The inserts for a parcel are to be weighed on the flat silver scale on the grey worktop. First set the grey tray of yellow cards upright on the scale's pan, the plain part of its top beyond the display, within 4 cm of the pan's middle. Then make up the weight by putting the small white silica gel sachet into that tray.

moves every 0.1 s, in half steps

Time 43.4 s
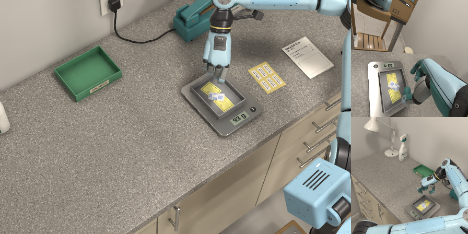C557 R544843513500600500491500400026t516519607i516575608m506544574r490540566l479539560e636790528

hold
hold
hold
hold
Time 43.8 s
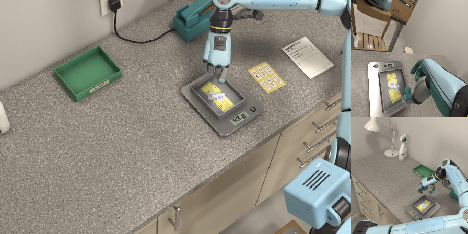C557 R544843513500600500491500400026t516519607i516575608m506544574r490540566l479539560e636790528

done
